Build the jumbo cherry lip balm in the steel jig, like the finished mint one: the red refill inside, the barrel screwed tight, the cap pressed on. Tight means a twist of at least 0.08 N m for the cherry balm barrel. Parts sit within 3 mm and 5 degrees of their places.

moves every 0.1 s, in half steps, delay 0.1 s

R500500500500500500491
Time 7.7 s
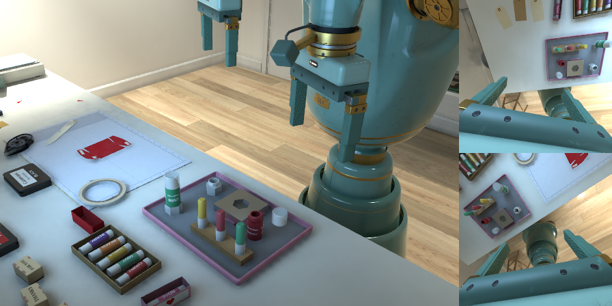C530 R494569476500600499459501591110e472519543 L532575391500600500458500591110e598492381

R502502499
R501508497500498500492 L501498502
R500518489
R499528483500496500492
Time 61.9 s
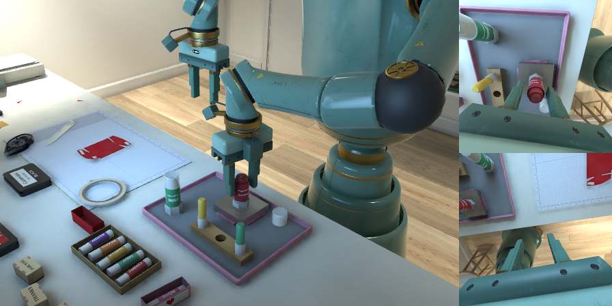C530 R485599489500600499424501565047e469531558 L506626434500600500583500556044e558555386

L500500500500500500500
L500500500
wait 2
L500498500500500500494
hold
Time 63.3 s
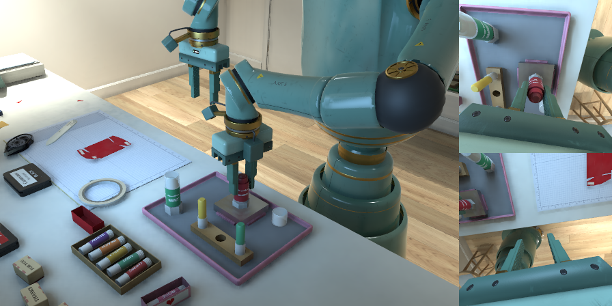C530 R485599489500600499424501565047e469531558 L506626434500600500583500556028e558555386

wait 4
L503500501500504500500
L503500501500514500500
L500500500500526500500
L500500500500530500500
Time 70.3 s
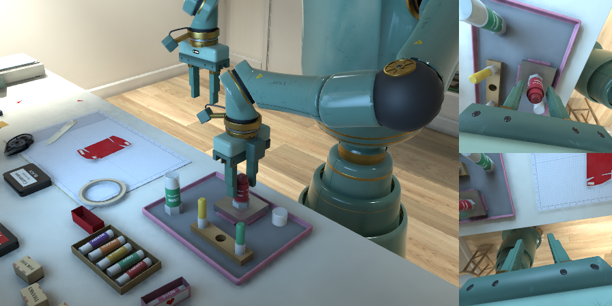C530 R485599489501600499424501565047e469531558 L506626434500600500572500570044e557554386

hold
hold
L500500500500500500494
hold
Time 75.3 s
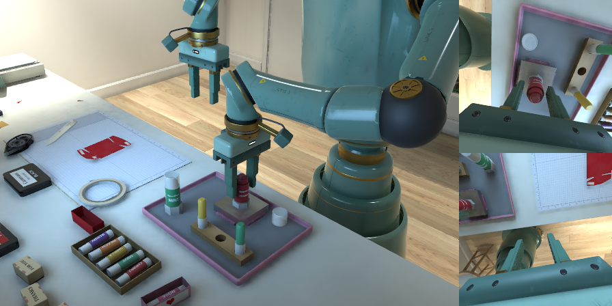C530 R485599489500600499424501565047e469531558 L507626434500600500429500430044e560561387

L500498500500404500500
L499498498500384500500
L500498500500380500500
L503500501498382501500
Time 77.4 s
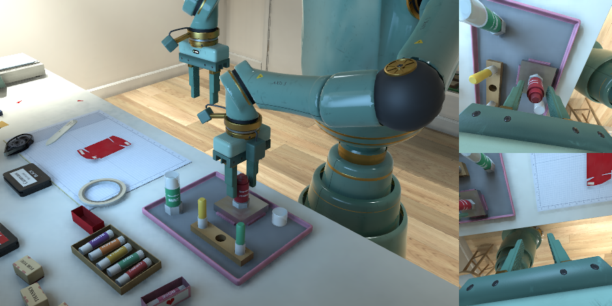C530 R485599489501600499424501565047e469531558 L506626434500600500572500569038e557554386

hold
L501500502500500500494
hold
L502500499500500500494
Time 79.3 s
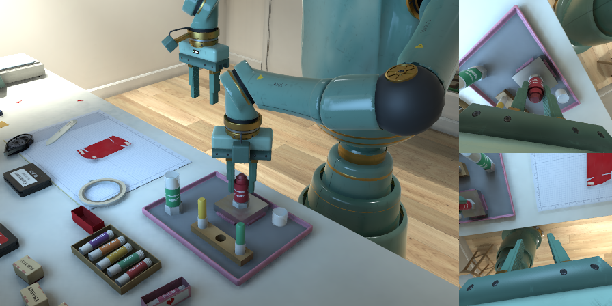C530 R485599489501600499424501565047e469531558 L506626434501600500597499476028e558556386

L500500500500578500500
L500500500500578500500
L500500500500580500500
L501500502500578500500
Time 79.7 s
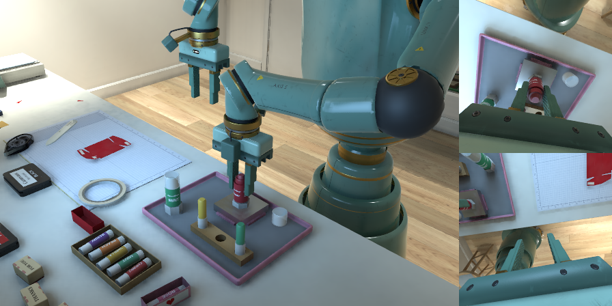C530 R485599489500600499424501565047e469531558 L506626435501600500572499431028e558557386

L501500502500578500500
L501500502501578502500
L500500500503580501500
L500498500502580499500
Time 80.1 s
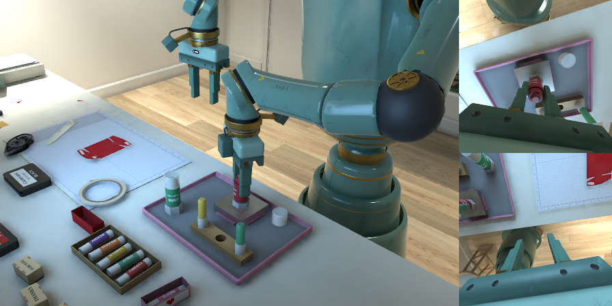C530 R485598489500600499424501565047e469531558 L506626435500600500513500401028e559559386

L501498502500578500500
L501500502500578500500
L501500502500578500500
L503500501500578500500
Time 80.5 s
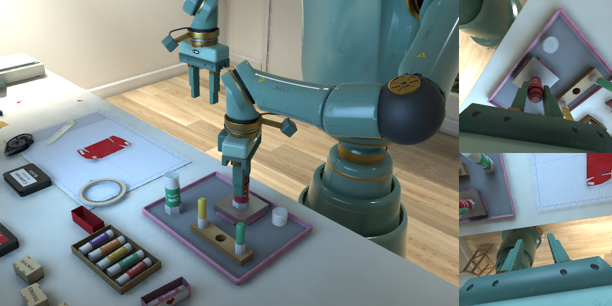C530 R485598489500600499424501565047e469531558 L507626434501600499462500408028e559560387

L503500501500572500500
L503500501502544499500
hold
hold
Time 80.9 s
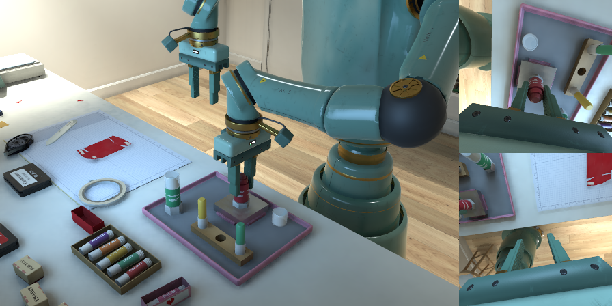C530 R485599489501600499424501565047e469531558 L507626434500600499428500431028e560561387

L500498500500500500516
hold
hold
hold
L501500502500488500500
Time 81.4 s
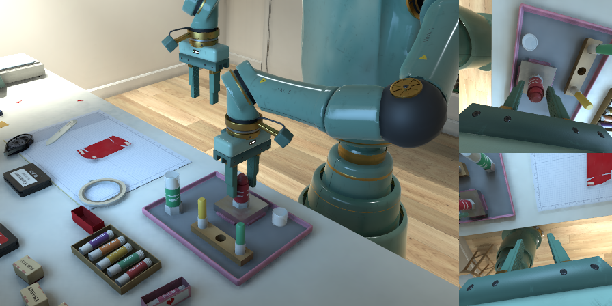C530 R485599489500600499424501565047e469531558 L507626434500600499428500431044e560561387

L501500502500446500500
L502498499500404500500
L501498497500384500500
L502500499500380500500
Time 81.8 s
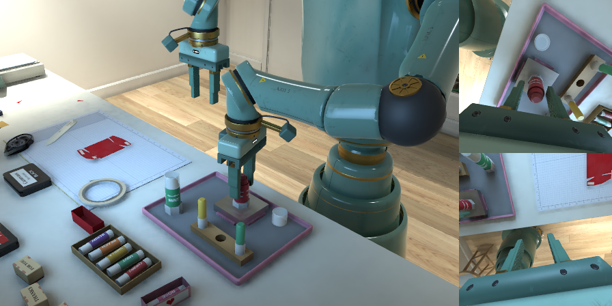C530 R485599489500600499424501565047e469531558 L507626435500600500459500409044e560560386

L500500500500382500500
L500498500498382501500
L501498502497382499500
L501500502500382500500
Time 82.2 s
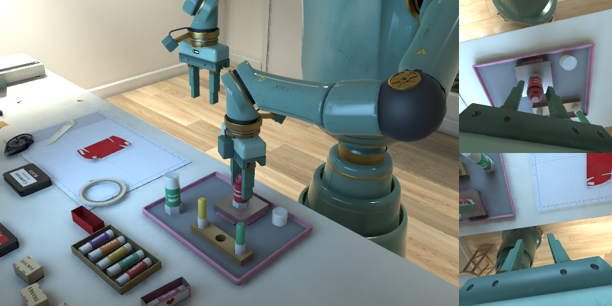C530 R485599489500600499424501565047e469531558 L506626434500600500546499411044e559558386

L500500500500382500500
L502498499500382500500
L501498502500382500500
L501498502500382500500
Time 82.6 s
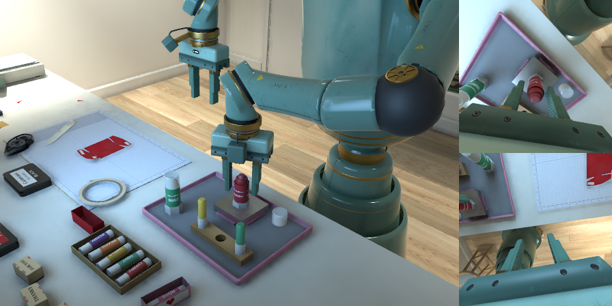C530 R485599489500600499424501565047e469531558 L506626434501600500598499481044e558556386

L500500500500382500500
L500500500500394500500
L501498502500436500500
L503498501
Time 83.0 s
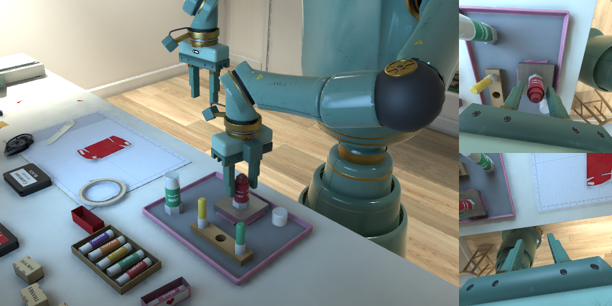C530 R485599489500600499424501565047e469531558 L506626434500600500579500562044e557554386

hold
hold
hold
L500500500500500500494
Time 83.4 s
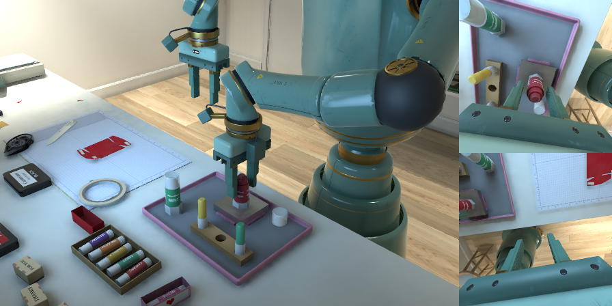C530 R485599489500600499424501565047e469531558 L506626434500600501573500569044e557554385

hold
hold
L501498502500500500494
hold
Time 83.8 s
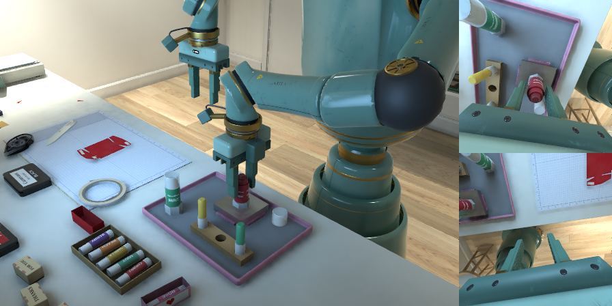C530 R485599489500600499424501565047e469531558 L506626434500600501572499569032e557554386

L500498500500500500494
hold
L502500499500500500494
hold
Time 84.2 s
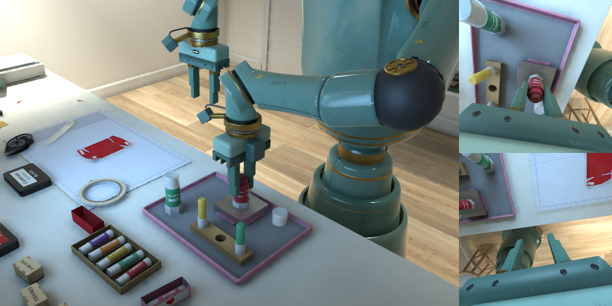C530 R485599489501600499424501565047e469531558 L506626434500600501572499569028e557554386

hold
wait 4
L501500502500508500500
L501500502500536500500
L500500500500564500500
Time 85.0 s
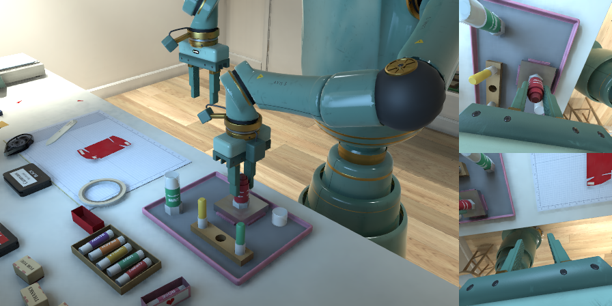C530 R485599489501600499424501565047e469531558 L506626434500600501574499567028e557554385

L502500499500578500500
L502500499500578500500
L500500500500578500500
L501500502500580500500
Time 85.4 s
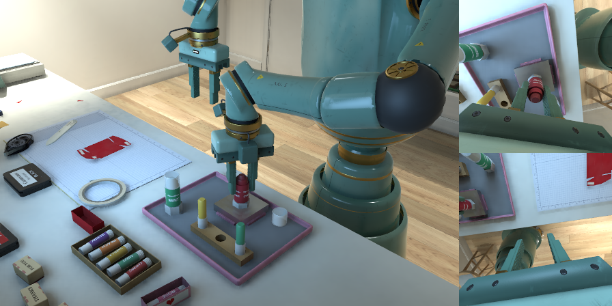C530 R485599489501600499424501565047e469531558 L506626434500600501598499520028e558555386

L501500502500578500500
L500500500500578500500
L500500500500578500500
L501500502500580500500
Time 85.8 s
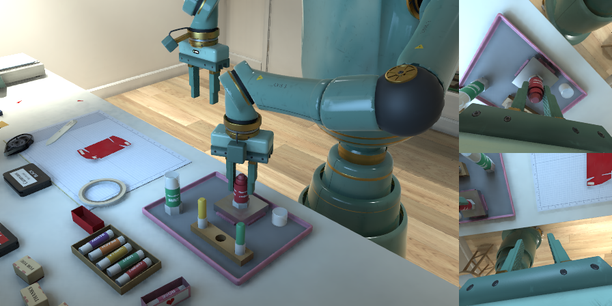C530 R485599489500600499424501565047e469531558 L506626435501600500589499455028e558557386

L501500502500578500500
L501500502500578500500
L502500499501578502500
L502500499501580502500
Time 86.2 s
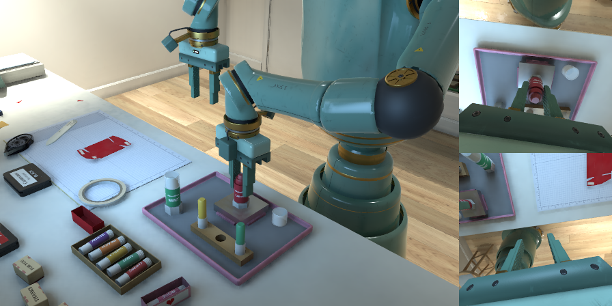C530 R485599489500600499424501565047e469531558 L506626435501600499555499416028e558558386

L500500500500578500500
L501500502499578498500
L501500502500580500500
L500500500502578499500
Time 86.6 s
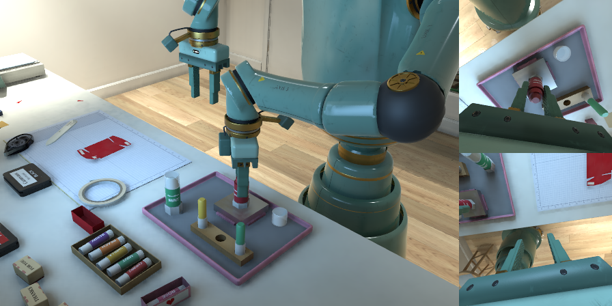C530 R485599489500600499424501565047e469531558 L507626435501600499498499400028e559559387

L502500499502578499500
L503500501500578500500
L503500501500572500500
L501500502500544500500
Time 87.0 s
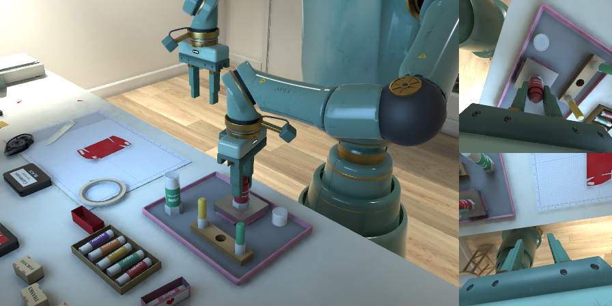C530 R485599489501600499424501565047e469531558 L507626434500600499442499418028e560560386

hold
hold
L500500500500500500516
hold
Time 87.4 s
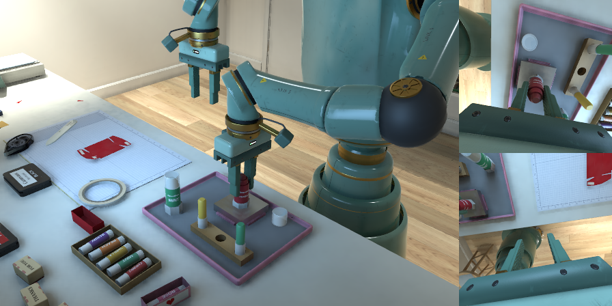C530 R485599489500600499424501565047e469531558 L507626434500600499428499431029e560561387

hold
hold
L500498500500488500500
L502498499500446500500
